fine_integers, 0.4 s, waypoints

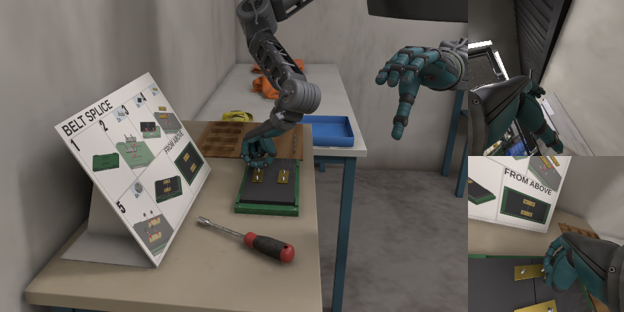R 478 -91 26, 6 6 -100, 29 -96 -4, 0, tips 14 42 105, 21 49 106, 7 44 64, -10 43 57. L 539 324 299, 79 22 -57, -55 -15 -82, 96, tips 15 12 123, 21 -106 124, 4 -106 125, -13 -107 122. Base. Camera 1045 697 479, -49 -78 -39, -84 54 -2
47804,-9141,2647,-30600,-4487,-972,0,1367,4192,10466,2112,4920,10594,681,4444,6353,-1009,4288,5669,53879,32435,29929,-18081,13805,-7155,9600,1505,1203,12307,2109,-10571,12422,398,-10625,12529,-1253,-10687,12156,0,0,0

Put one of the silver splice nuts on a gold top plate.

48070,-8937,2624,-27238,-15000,-1277,457,1772,3263,10651,1743,6214,10794,581,4344,7212,-1007,4022,6580,53862,32450,29929,-18080,13807,-7152,9600,1501,1195,12310,2112,-10563,12425,396,-10616,12531,-1257,-10691,12154,-12,-17,-1
